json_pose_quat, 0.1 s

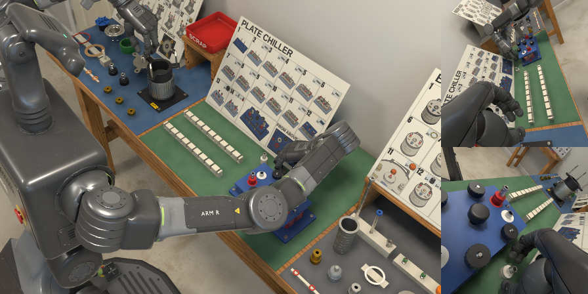R 571 -197 31, 1 0 -100, -40 92 0, 34, tips 15 22 124, 24 71 125, 7 71 125, -10 40 66, -21 39 60. L 403 265 264, 0 0 -100, -39 92 0, 14, tips 15 -32 124, 24 -61 126, 6 -61 125, -10 -40 66, -21 -39 59. Base. Camera -105 -747 1103, 41 53 -75, 79 -61 0
{"right": {"position": [0.571, -0.197, 0.031], "rotation": [0.003, -0.204, 0.979, 0.000], "gripper": 0.034, "thumb": [0.015, 0.022, 0.124], "index": [0.024, 0.071, 0.125], "middle": [0.007, 0.071, 0.125], "ring": [-0.010, 0.040, 0.066], "little": [-0.021, 0.039, 0.060]}, "left": {"position": [0.403, 0.265, 0.264], "rotation": [0.001, 0.198, -0.980, 0.001], "gripper": 0.014, "thumb": [0.015, -0.032, 0.124], "index": [0.024, -0.061, 0.126], "middle": [0.006, -0.061, 0.125], "ring": [-0.010, -0.040, 0.066], "little": [-0.021, -0.039, 0.059]}, "base": [0.000, 0.000, 0.000]}

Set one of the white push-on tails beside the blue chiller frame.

{"right": {"position": [0.571, -0.197, 0.019], "rotation": [0.004, -0.204, 0.979, 0.000], "middle": [0.006, 0.071, 0.125]}, "left": {"position": [0.402, 0.265, 0.264], "index": [0.024, -0.061, 0.125]}}
